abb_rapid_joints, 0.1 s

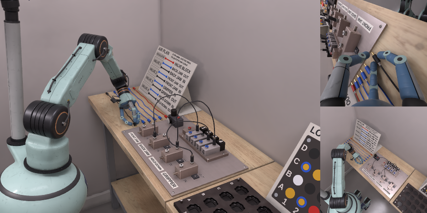R joints -36 50 82 -36 85 -24, 410 162 14, -13 -76 -64, 10 63 -77, 22, tips 0 -19 146, 16 9 146, -16 9 146. Torso joints 255. Camera -279 -1015 755, 53 73 -44, 81 -59 -2
MoveAbsJ [-36.3,50.1,81.8,-36.3,85.1,-24.4], vmax, fine, tool0;
g_MoveTo 21.6;
Set_thumb [0.0,-19.1,146.5];
Set_index [16.1,9.2,146.5];
Set_middle [-16.2,9.5,146.4];
Set_torso [255.0];

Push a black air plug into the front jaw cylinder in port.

MoveAbsJ [-36.0,51.2,80.2,-35.8,86.5,-23.9], vmax, fine, tool0;
g_MoveTo 21.3;
Set_thumb [0.0,-18.7,146.2];
Set_index [16.9,9.1,146.3];
Set_middle [-16.1,9.3,146.3];
